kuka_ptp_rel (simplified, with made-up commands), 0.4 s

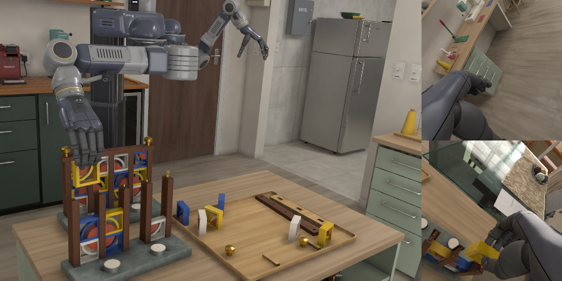R joints 63 94 89 79 -59 -96 -96, 73 -702 280, -2 2 -100, 72 -69 -3, 15, tips 14 33 125, 22 64 124, 4 64 122, -13 78 121, -26 87 108. L joints 70 83 -35 100 75 -110 16, 430 382 444, 0 0 -100, -100 0 0, 96, tips 15 12 123, 21 -106 124, 4 -106 125, -13 -107 122, -28 -104 102. Torso joints 610. Base. Camera 402 -1561 604, -6 96 -28, 99 9 7

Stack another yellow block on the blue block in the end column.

R: PTP_REL {A1 -0.94, A2 -1.13, A3 -0.71, A4 -0.50, A5 -0.97, A6 1.28, A7 2.03}
R: GRIP(0.2)
